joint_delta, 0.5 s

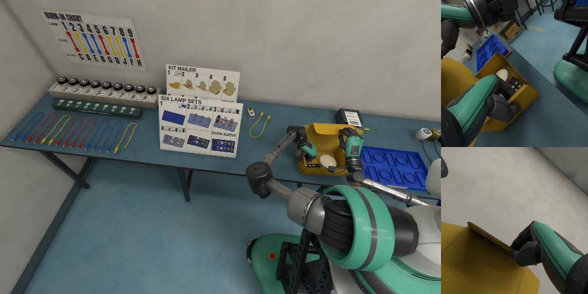R joints 36 30 -72 105 -73 -65 103, 532 -13 1024, 95 9 -29, 29 3 96, 0, tips 14 39 124, 17 51 124, 2 52 125, -13 51 121, -27 50 109. L joints 49 39 -58 84 91 -70 -68, 462 112 853, 1 0 -100, 12 99 0, 3, tips 15 -35 123, 20 -54 125, 4 -52 124, -13 -49 121, -26 -50 109. Torso joints 316. Base. Camera -142 527 1746, 58 2 -82, 10 -99 5

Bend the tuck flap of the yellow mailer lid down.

R497488486451446491562501t505533484i502486493m503486492r501495498l500500500 L498495497489500499491497t497466483i499526486m501507497r501503499l500500500
